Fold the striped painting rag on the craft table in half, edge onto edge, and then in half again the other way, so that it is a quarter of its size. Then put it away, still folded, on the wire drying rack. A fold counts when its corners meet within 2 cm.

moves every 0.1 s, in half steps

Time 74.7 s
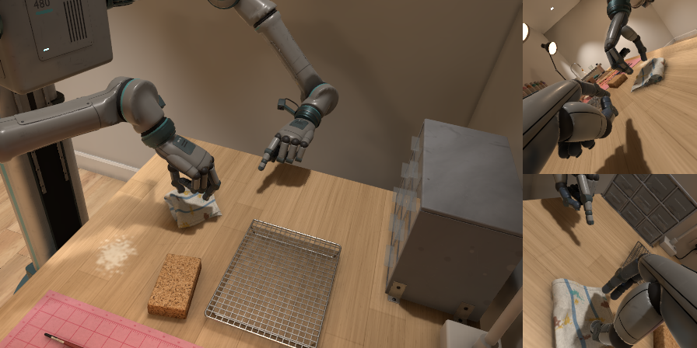C537 R478638415500600500598500482038t515518622i524571623m506572623r491531578l482532570e380593371 L521643446477587456539550578000t532422594i529390616m505471574r492474568l481471565e485560507

Rt500504499i500498499m500498499
R503510500t500504500i500502500m500502500
R503526500t500505500i500498500m500498500l501500500
R504536501500500503500t501511498i499495500m500495499r500499496l501500497
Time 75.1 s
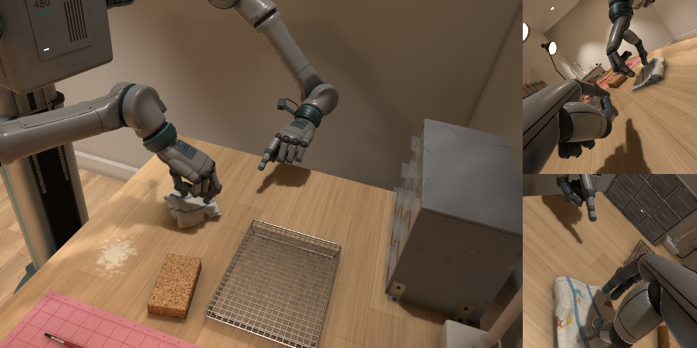C537 R478642415500600500598500482033t515523622i524571623m506571622r491531578l482532570e380594371 L521643446477587456539550578000t532422594i529390616m505471574r492474568l481471565e485560507

R504532501t501516496i499491499m500491498l502499496
R503524500500498500500t499498501i500503501m500503501r500500501l500501501
R500518500i501506501
R500512500l500501502
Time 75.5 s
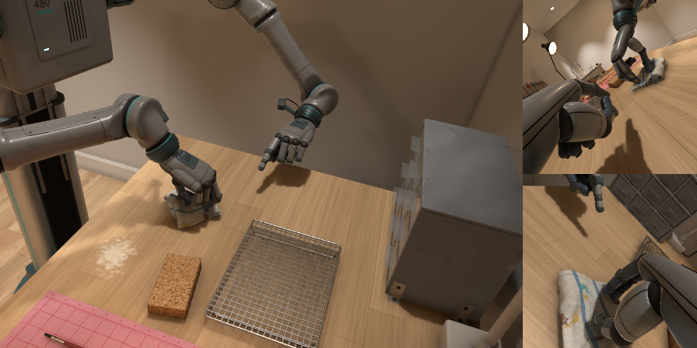C537 R479647415499600500599501483031t515525622i524571623m506571623r491531578l481532570e380595372 L521643446477587456539550578000t532422594i529390616m505471574r492474568l481471565e485560507

R500508500l501500502
R500508500
R500508500
R500508500m500501500
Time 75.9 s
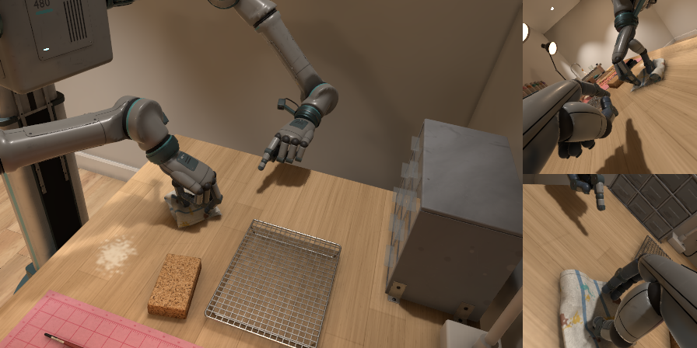C537 R479647415500600500599500483033t515523622i524572623m506572623r491531579l482532571e380596372 L521643446477587456539550577000t532422594i529390616m505471574r492474568l481471565e485560507

Rt501499500
R500510500t501498500
Ri500501499
hold
Rm500502500
Rm500503501
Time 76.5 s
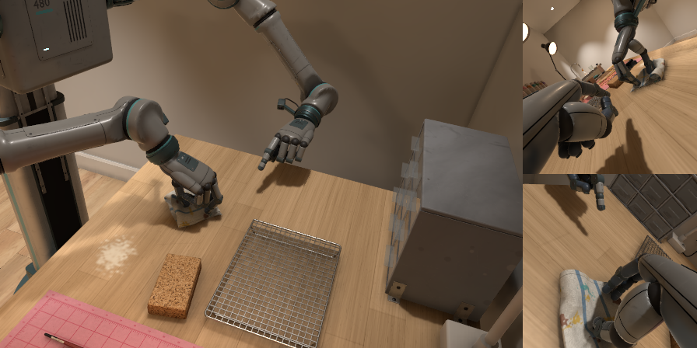C537 R479648415500600500599500483034t515523622i524572622m506572622r491531579l482532571e380596372 L521643446477587456539550578000t532422594i529390616m505471574r492474568l481471565e485560507

Ri500502500
Rt501503500m500500501r500500499
Rt501509498i500498500m500497499r500499497l501500498
Rt502516496i499494500m500493498r500499496l501499496
Rt502517495i499492500m500492498r500499496l502499496
Ri499493499r500499496l502499496
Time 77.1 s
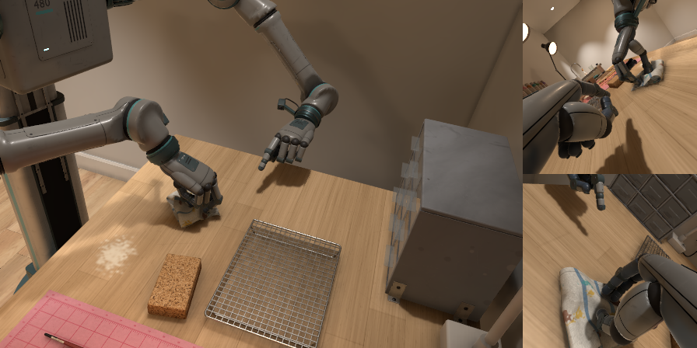C537 R479648415500600500599500483021t516533619i523570622m506568621r492530576l482531568e380596372 L521643446477587456539550578000t532422594i529390616m505471574r492474568l481471565e485560507

R497506500t500507498i500493499m500494499r500499496l502500496
Rt500505499i500494499m500495499r500499496l501499496
Rr500499496l501499496
Rt500504500i500495500m500497500r500499496l500499496
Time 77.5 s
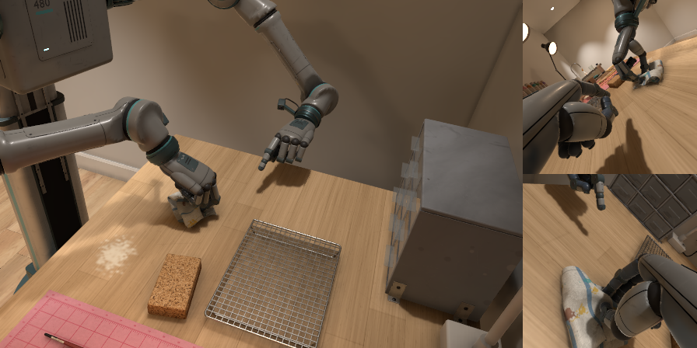C537 R479648415500600500599500483004t517543617i523563622m506560620r492529572l484530562e380596372 L521643446477587456539550578000t532422594i529390616m505471574r492474568l481471565e485560507

Rm500497500r500499496
R500500500500500500500t500504499i499495499m500496500r500499496
Rt500505499i499494499m500495500r500499496l500501498
R500498500500500503500m500495499r500500496
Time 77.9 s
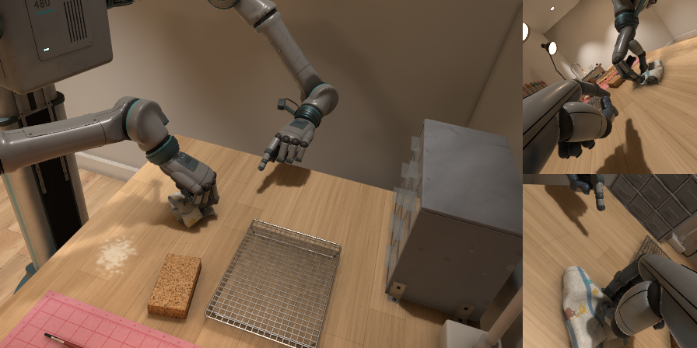C537 R479648415500600500599500483000t516544617i523560622m506558620r492528568l483530559e380596372 L521643446477587456539550578000t532422594i529390616m505471574r492474568l481471565e485560507

R500490500t501506498i500495499
R501482499t501507497i500494498m499495498r500500497l500501499
R501476499r500500497
R501476499i499495499
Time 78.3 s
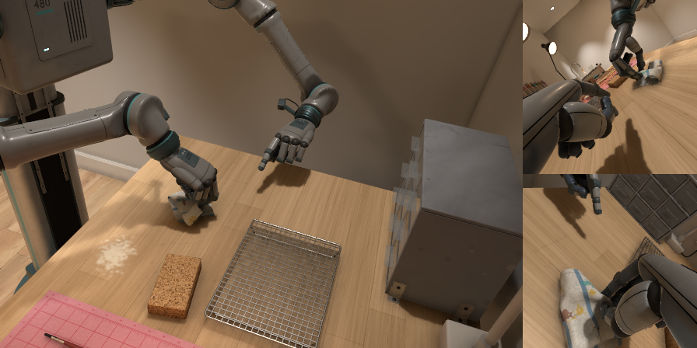C537 R479644415499600500599501483000t516544618i523559622m506557621r492528565l483531557e381594372 L521643446477587456539550578000t532422594i529390616m505471574r492474568l481471565e485560507

R501480499r500501498
R501486499
Rt501508497i499494498m500495498l501500501
hold
